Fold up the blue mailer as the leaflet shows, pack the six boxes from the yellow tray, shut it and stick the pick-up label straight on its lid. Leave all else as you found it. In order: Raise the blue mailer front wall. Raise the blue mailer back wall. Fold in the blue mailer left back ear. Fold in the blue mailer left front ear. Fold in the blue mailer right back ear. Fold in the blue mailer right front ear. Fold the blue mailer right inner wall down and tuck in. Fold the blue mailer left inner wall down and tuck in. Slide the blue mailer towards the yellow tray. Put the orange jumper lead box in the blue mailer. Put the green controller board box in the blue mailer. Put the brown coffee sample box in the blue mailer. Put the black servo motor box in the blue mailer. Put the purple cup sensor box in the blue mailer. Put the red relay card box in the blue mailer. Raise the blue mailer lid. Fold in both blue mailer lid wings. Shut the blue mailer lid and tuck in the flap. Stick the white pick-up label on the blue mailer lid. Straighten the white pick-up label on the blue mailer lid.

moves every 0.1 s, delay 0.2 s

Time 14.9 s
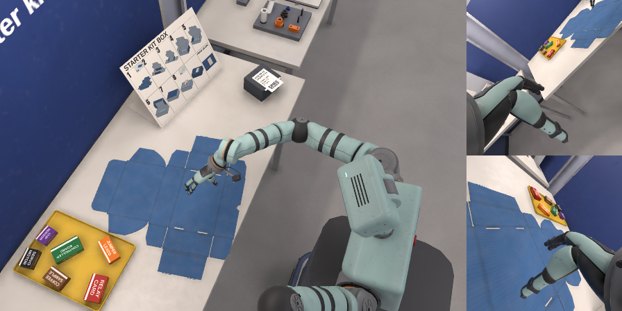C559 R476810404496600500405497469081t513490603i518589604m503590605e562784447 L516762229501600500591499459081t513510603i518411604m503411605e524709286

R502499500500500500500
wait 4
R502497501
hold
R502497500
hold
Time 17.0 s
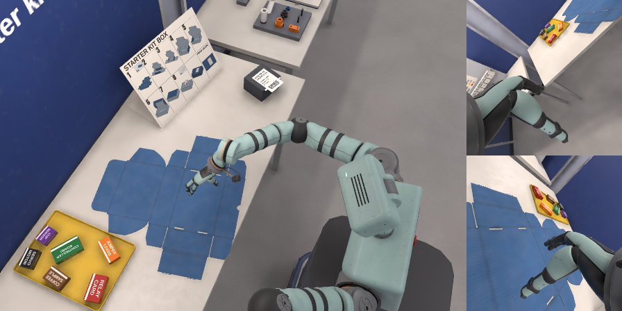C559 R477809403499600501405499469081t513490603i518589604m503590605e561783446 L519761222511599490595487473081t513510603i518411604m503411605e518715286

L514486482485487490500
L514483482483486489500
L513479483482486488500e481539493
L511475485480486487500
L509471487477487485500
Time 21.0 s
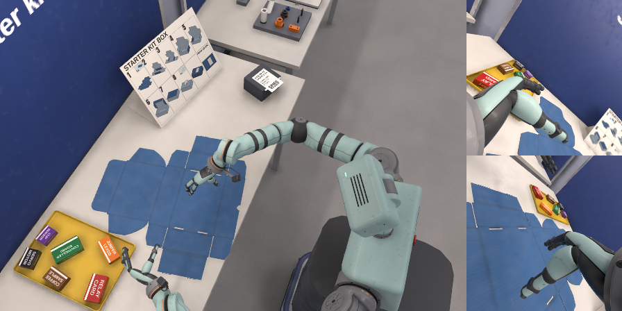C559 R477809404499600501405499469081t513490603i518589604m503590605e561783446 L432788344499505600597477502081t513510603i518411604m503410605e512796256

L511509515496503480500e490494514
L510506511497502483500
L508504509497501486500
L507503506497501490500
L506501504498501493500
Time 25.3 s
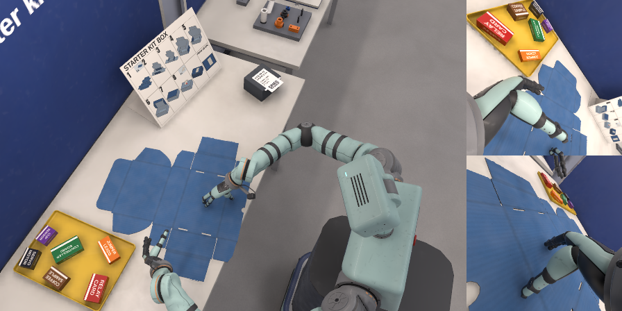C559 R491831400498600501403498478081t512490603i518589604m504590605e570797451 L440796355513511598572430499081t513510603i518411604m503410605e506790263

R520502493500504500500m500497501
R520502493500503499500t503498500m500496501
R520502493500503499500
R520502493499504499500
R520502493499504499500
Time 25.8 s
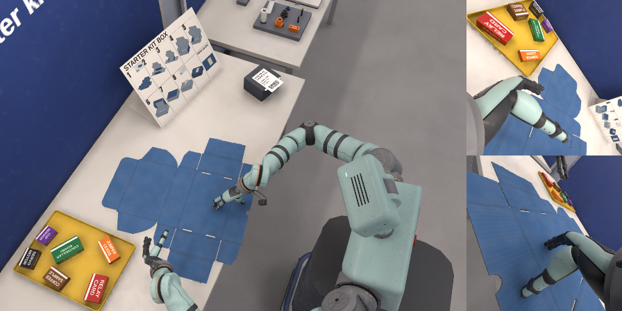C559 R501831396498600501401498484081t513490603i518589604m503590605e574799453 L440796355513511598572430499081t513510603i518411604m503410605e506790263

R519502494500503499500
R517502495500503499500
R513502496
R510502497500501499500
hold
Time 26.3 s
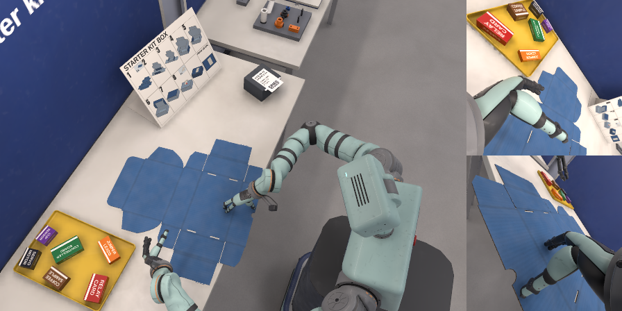C559 R510831392497600501401498490081t514489603i518589604m504590605e576800454 L440796355513511598572430499081t513510603i518411604m503410605e506790263

hold
hold
R500497501t501498499
R497492502500499499500m500495501
R490491504500494500500m500498500
R485494506500489500500t499501500m500502499
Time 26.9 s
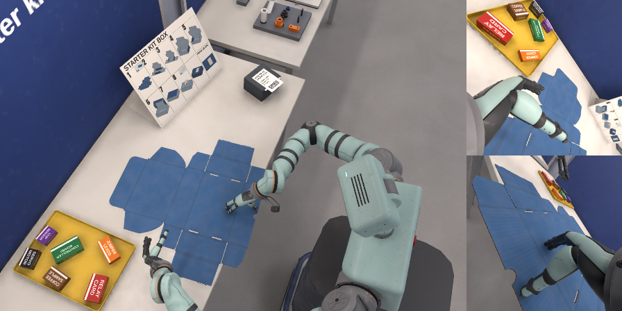C559 R511830392498600501400498490081t514489603i518589604m504589606e576800455 L440796355513511598572430499081t513510603i518411604m503410605e506790263

R482497506500487499500t498501501 L502498500
R481498506500486499500
R481498506500486500500
R481499506500486500500m500501500
R482500506500489500500
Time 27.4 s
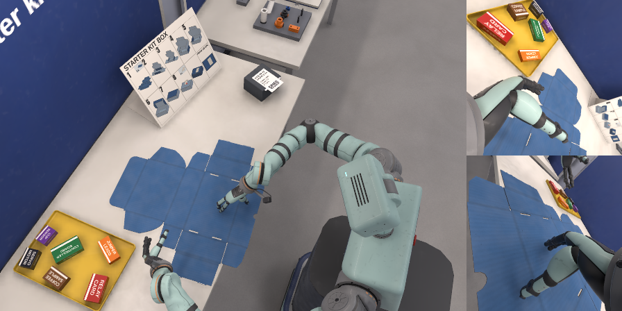C559 R502828395500600501404500471081t513489603i518589604m504589605e574797454 L440796355513512598572430499081t513510603i518411604m503410605e506789263

R484501506500493500500
R489502505500496500500
R493502503
R497501502
hold
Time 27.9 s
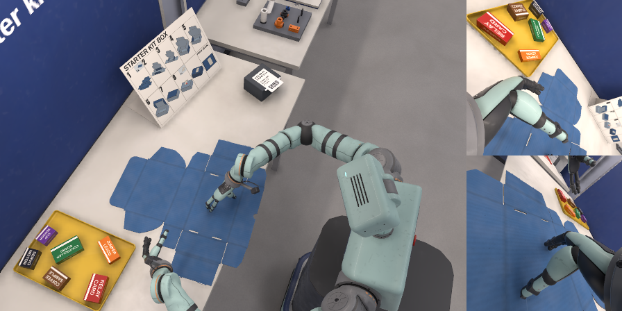C559 R493829398501600501411501455081t513489603i518589604m504590605e570796452 L440796355513512598572430499081t513510603i518411604m503410605e506789263

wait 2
Rt500498499i500504498m500502499
Rt500491496i500511495m500507497
Rt500485491i500517489m500515491
Rt499483488i500518488m500517489
Ri500513490m500512491
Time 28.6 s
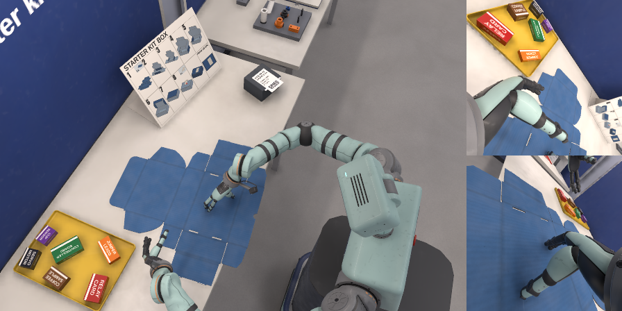C559 R491830399500600501411501454081t513487602i518591603m504592604e570796451 L440796355513512598572430499081t513510603i518411604m503410605e506789263

Rt501494494i500508493m500508493
Rt501497496i500506493
Rt501498498i500505494
hold
Ri500500499
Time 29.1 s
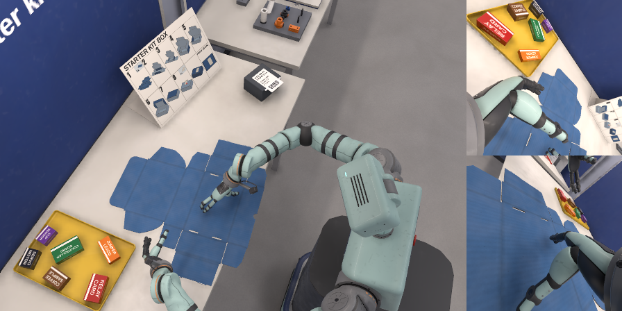C559 R491830399500600501411501454081t513470590i518609593m503609592e570796451 L440796355513511598572430499081t513510603i518411604m503410605e506789263

hold
R501502501500500501500
R500505501500500502500
R501507501
R501506501500500501500
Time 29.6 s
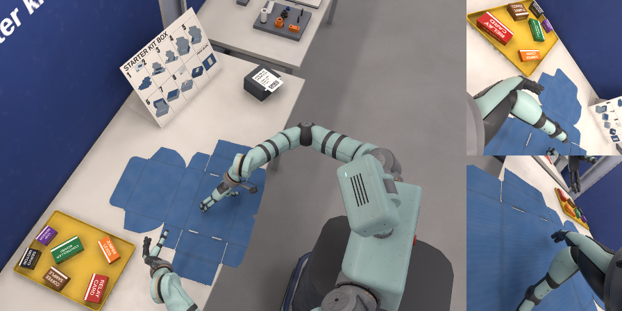C559 R491831399500600501411500454081t513469589i518610590m503610591e570797451 L440796355513511598572430499081t513510603i518411604m503410605e506789263

R501504501
R501503500
hold
hold
R501501501
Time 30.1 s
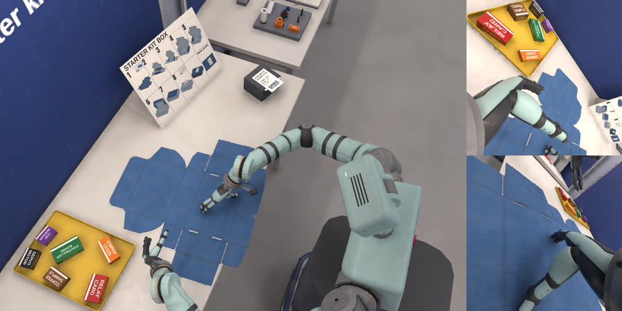C559 R491834399498600501411499454081t513468589i518610590m503610591e571799451 L440796355513512598572430499081t513510603i518411604m503410605e506789263

R501502501
R503502500
R505502498500501500500t500501500
R508502497500502500500
R511502497
R512501497499502500500
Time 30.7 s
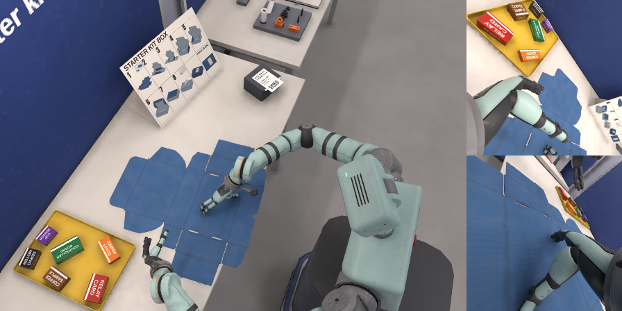C559 R492834399499600501411499455081t511469588i517610590m503612590e571799451 L440796355513512598572430499081t513510603i518411604m503410605e506790263

R512501496t503500501
R510501496500501500500m501497502
R507502497500501500500t504500501
R505502499
Rt504500501m501496503
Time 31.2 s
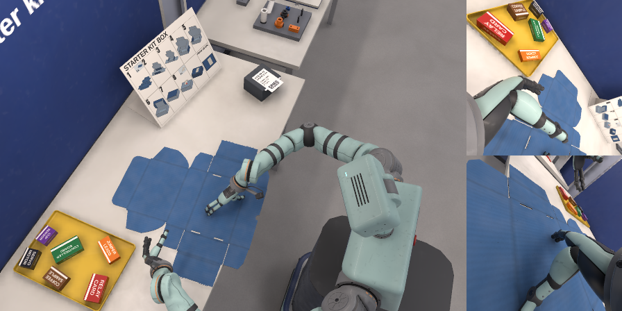C559 R496834397499600501409500458081t511469589i517611590m503612590e573800452 L440796355513511598572430499081t513510603i518411604m503410605e506790263

Ri501499500
Rt504500501
R502501500m501495503 Lt500498501i500502501m500503500
R502498500 L504499500499501503500t500492501i500508501m500508500
R501494500t503501500m501495503 L508500500497502507500t500489501i500512501m500512500
R496492502t502501500 L511500500495502510500t500488500i500512500m500512500
R491492504t499500500m499500500 L513500500494503513500t500488500i500511500m500512500
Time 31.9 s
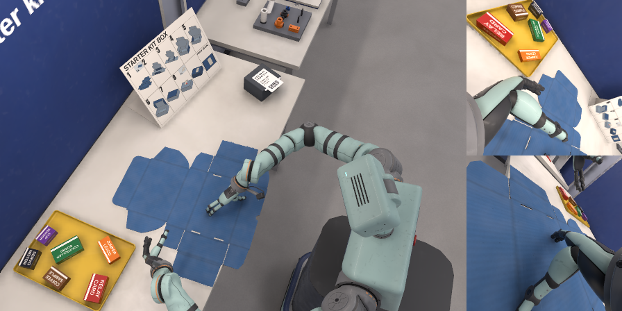C559 R497834397499600501409500458081t514469589i518610590m504611591e574800453 L440797355513512598573432499081t513508604i518414605m503413605e506790263

R488494505t498500500m499502498 L513501500494503514500i500505500m500503500
R485496505500499500500t497500500m499503498 L513501500494503515500t500497500i500501500m500501500
R483497506 L514501499493504515500t500495500i500502500m500501500
R484498507500499501500 L515501499493504515500t500484498i500510499m500507499
R487500506 L515501499493503515500t500499500i500502500m500502500
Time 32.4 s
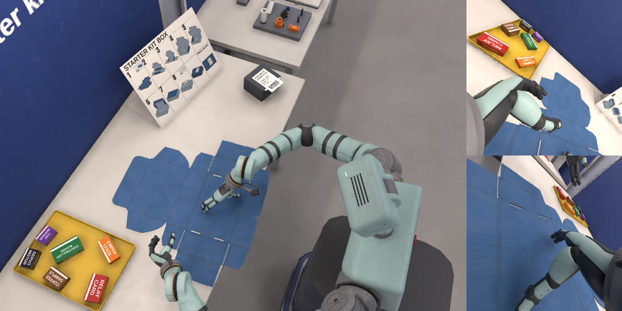C559 R491832398499600501410500457081t514469589i518610590m503609591e570798451 L446798355513526596588452501053t513493604i518428605m504426605e509790258

R490502505 L515501500493503515500t500503500m500501500
R494504503 L515502500493504515500
R498505501 L515502500493504515500
R500504500 L515502500494503515500
R501503499 L515502500494503515500
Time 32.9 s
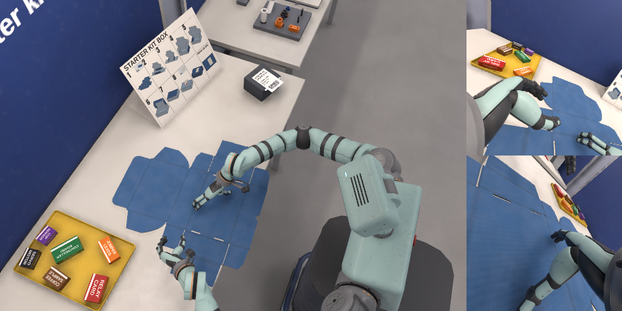C559 R484833401499600501410499456081t513469589i518610590m503610591e567797448 L454801354509542590598479499048t513490604i518430605m504429605e512790253

L515502501493504515500
Rt501500500 L515504501493504515500
Rm501500500 L516505503493504515500
L517504505493503515500
L517503505493503515500
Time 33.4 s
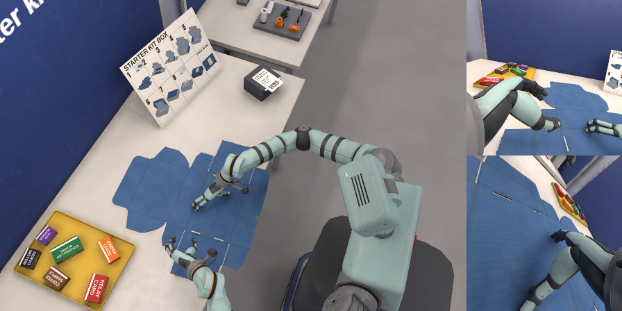C559 R484834401499600501410499456081t512469589i518610590m503611590e567798447 L462803354500555584599509494050t513491604i518430605m504429605e515794249

Rt501500500m501499501 L517504505494504515500
L517504505494504515500
L517504505493503515500
Rt502500501 L517503505493503515500
L517503505494504514500
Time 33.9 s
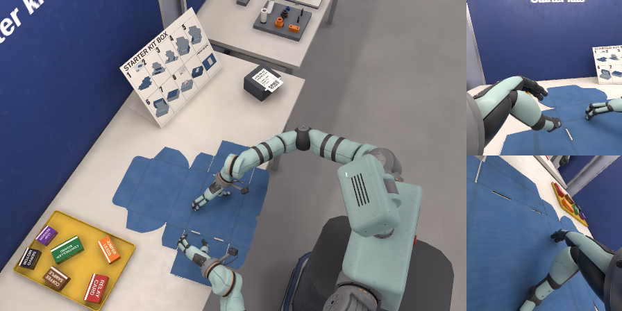C559 R484834401499600501410499456081t512469588i518610590m503611590e567798447 L469807356489563577593533486050t513491604i518430605m504429605e519801249

Rm501499501 L517504505494504514500
L517505505493503515500
L518506506493503515500
L518506506493504515500
L518505505493504515500
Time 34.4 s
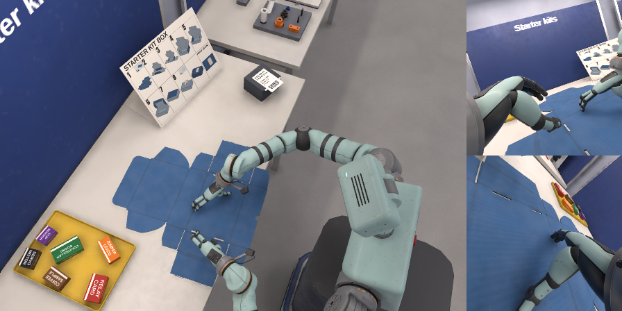C559 R484834401499600501410499456081t513469589i518610590m503611590e567798447 L479810358473567569577558473050t513491604i518430605m504429605e522808250

L519506505494503515500
Rm501498501 L527509507494503514500
L535512507494503513500e512518504
L540512507495503511500
L541512506496503510500
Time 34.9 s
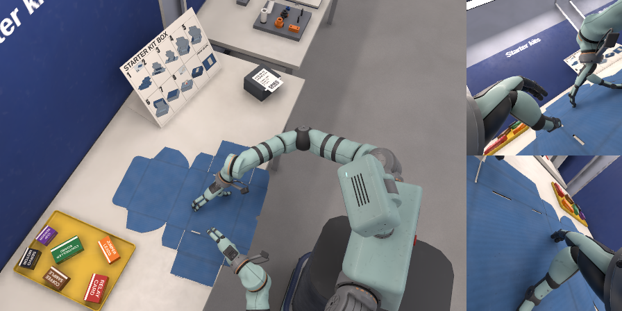C559 R484834401499600501410499456081t513469589i518610590m503611591e567798447 L490815361458566563556573461050t513491604i518430605m504429605e527815251

Rm501498502 L542512504496502508500e519519504
L542513503497501505500
L536519502499501503500
L526525502e522514499
L509525506
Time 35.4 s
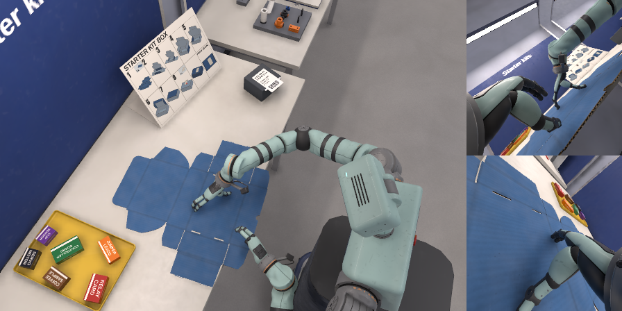C559 R484834401499600501410499456081t513469589i518610590m503611591e567798447 L512822363449562560541578453050t513491604i518430605m504429605e538827253

L495521510
L489512512
L489503511
L493499506
Rt501501500
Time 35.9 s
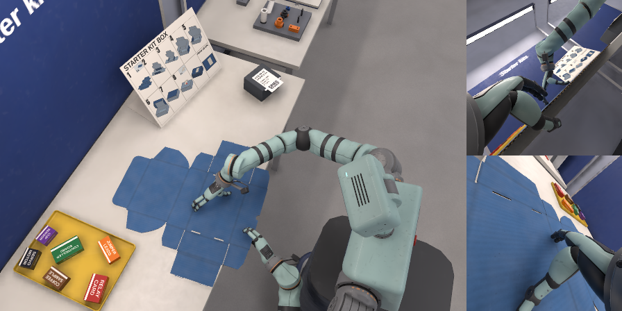C559 R484834401498600501410499456081t513469589i518610590m504611591e567798447 L515834367449561560540579453050t513491604i518430605m504429605e544832256

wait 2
Rm501497501
hold
L500500499
Rm500497501
hold
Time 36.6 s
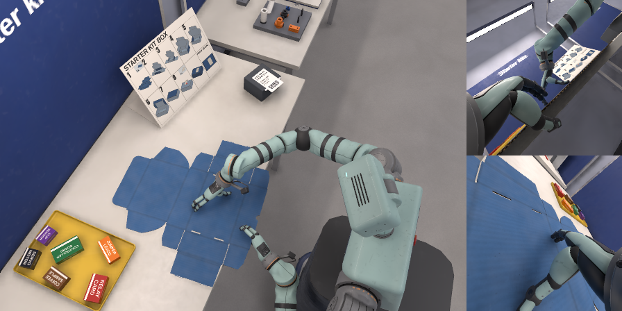C559 R484834401498600501410499456081t513469588i518610590m504611591e567798447 L514834369449562560540579453050t513491604i518430605m504429605e543833258

Rt502501501
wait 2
L500495500
Rt502501502m500498502 L500492500
L500489500e491495502
Rt501501502 L501486501
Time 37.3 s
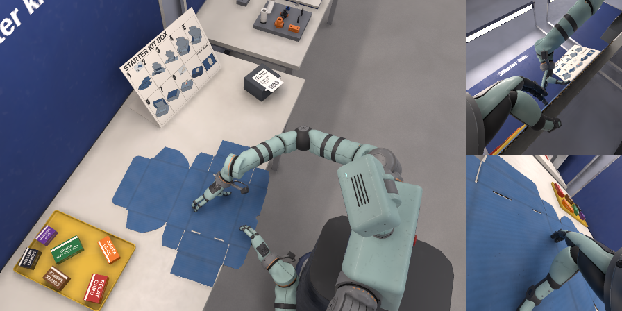C559 R484834401499600501410499456081t513469588i518610590m504611590e567798447 L513833369449562560540579453050t513491604i518430605m504429605e542832257

L500486501
R501502500500500500500 L498486501
L497485501
L496485502
R502502500 L495485502
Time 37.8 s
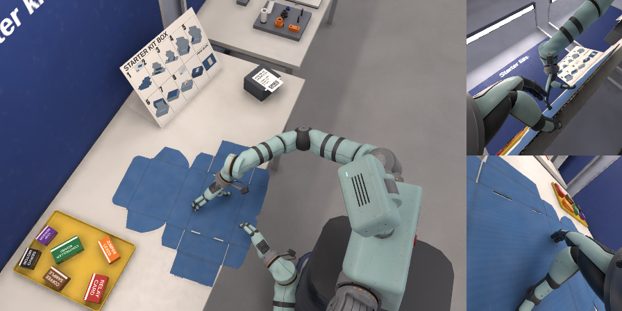C559 R484834401499600501410499456081t513469589i518610590m503611591e567798447 L513827369449562560540579453052t513494604i518430605m504429605e539831258

L494485502t499495501
L494485503t499493501
Rt501500500 L493486504t499492501
L492487504t499490500e485491505
Rm501498501 L491488504t499490500
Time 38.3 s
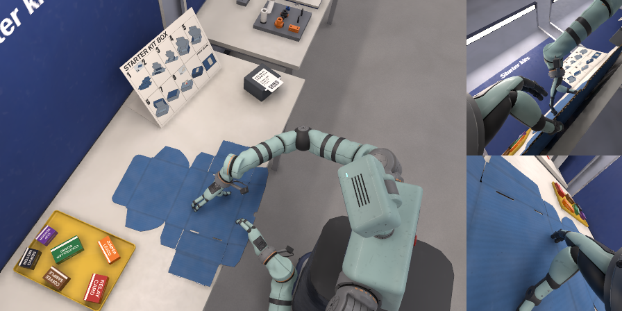C559 R484834401499600502410500456081t513469589i518610590m503610591e567798447 L510820370449562560540579453055t513497604i518430605m504429605e534829261

L490489504t499489500
Rm502498501 L489490504t499489500
L488491504t500488500
L487492505
Rt503500501 L487494505t500488499
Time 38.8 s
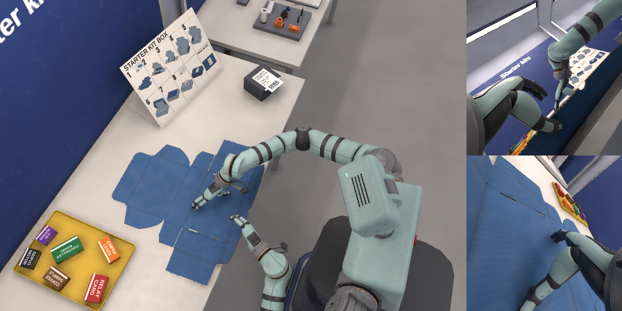C559 R483834401499600502410500456081t512469589i518610590m503610591e567798447 L504814371449562560540579453053t512495605i518430605m504429605e528825263

L487496505500500500500
L486497505t500489499
Rt503500500 L487498506
L488500506
L489501505t501492500
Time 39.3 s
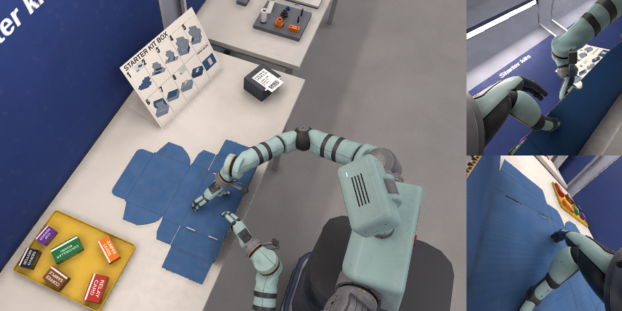C559 R483834401499600501410500456081t512469589i518610590m504611591e567798447 L497813374449562560540578453049t512491604i518430605m504429605e524822264

Rt504500500 L492501504
L495501503t501494500
Rm500498502 Lt501496500
Lt501497500
Lt501498500
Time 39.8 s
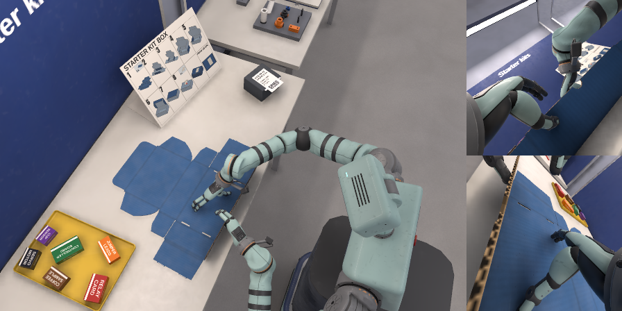C559 R484834401499600501410499456081t513469589i518610590m504611590e567798447 L493814375449562560540578453046t512487604i518430605m504429605e523821266

Lt502499500
Lt502500500
R501503500 Lt502500500
R501504500 Lt502501500
R502505500t502500500m499498501
R502506500 L499500502
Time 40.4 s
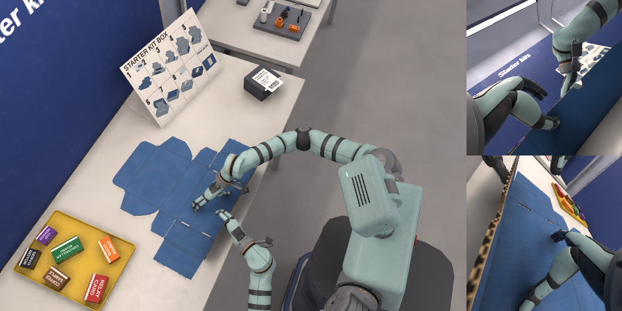C559 R484834401498600501410499456081t513469589i518610590m504611591e567798447 L493814375449562560540578453048t513490604i518430605m504429605e523821266

L497500502t501500501
Rt502501501 L496499503t500499501
L495499504
Rm500497503 L493499505500500501500t499498500e495497504
L492499505
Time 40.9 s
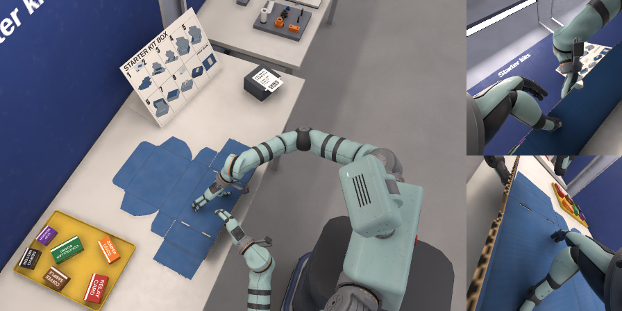C559 R484834401498600501410499456081t513469588i518610590m503611590e567798447 L492813376449562560540578453051t514493605i518430605m504429605e522821266

L492499505
L492500505t498497500
Rt503501502 L492501505
L492501505t498496500
L492501505
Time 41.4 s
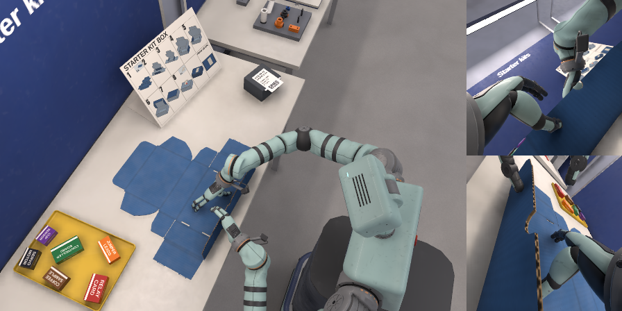C559 R484834401498600501410499456081t513469588i518610590m504611590e567798447 L488813378449562560540578452052t514494605i518430605m504429605e520819268

Rm500496503 L492501504
L493501504t498495499
L495501503
L496501502t498493499
Rt502501501
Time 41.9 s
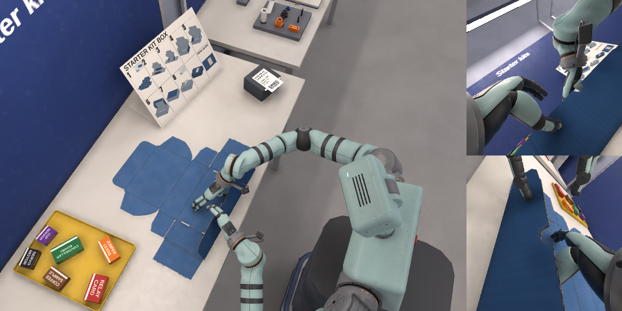C559 R484834401498600501410499456081t513469589i518610590m504611591e567798447 L485814380449562560540578452053t513495604i518430605m504429605e519819270

L498500501
Lt497494500
Lt497494500
L499500500
Rm499495503 L502499498
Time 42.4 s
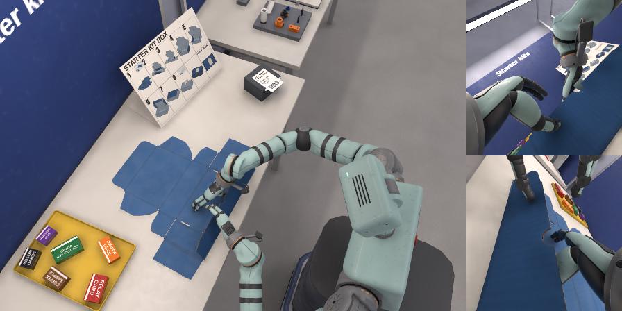C559 R484834401498600501410499456081t513469589i518610590m504611591e567798447 L484814380449562560540578452050t513492604i518430605m504429605e519819270

L506497496t498495500e500499496
L510495493t498496501
L513494490t498497501
L514494488t499499500
Rt502501502 L514494486
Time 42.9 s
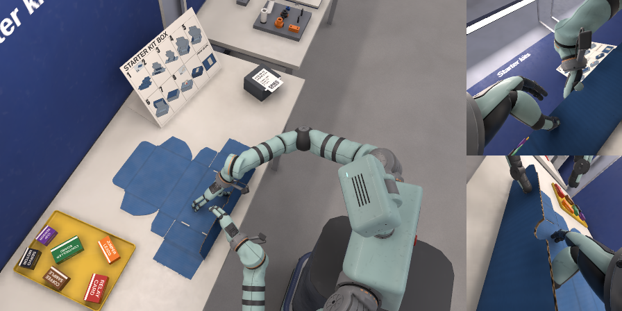C559 R484834401498600501410499456081t513469589i518610590m503611591e567798447 L488812378449562560540579453047t512489605i518430605m504429605e519819268

L513495484t499500500e506497484
L512496484t500501500
Rm500495503 L509497489
L505499493t500502500
Rt502501501 L502499497t501502500
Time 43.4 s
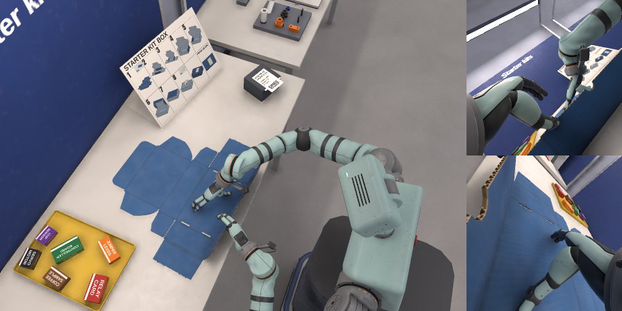C559 R484834401498600501410499456081t513469589i518610590m503611591e567798447 L495810370449562560539579453048t512489605i518430605m504429605e522818261

hold
hold
hold
hold
R502501500
R501497501
